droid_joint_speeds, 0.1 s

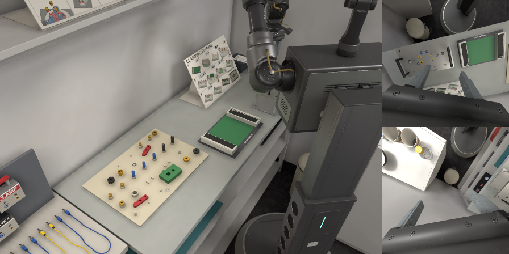R joints -6 139 9 117 -62 42 135, 381 -464 438, 0 0 -100, 0 100 0, 110. L joints 136 5 -135 102 -40 42 -151, 497 89 352, -7 -3 -100, -38 92 0, 71. Torso joints 855. Base. Camera -872 630 1043, 77 -8 -63, -11 -99 0

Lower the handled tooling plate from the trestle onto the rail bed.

[0.00, 0.00, 0.00, 0.00, 0.00, 0.00, 0.00, 0.00, -0.56, 0.54, 0.31, 0.33, -0.33, -0.58, 0.57, 0.48, -0.001, 0.000, 0.000, 0.00]
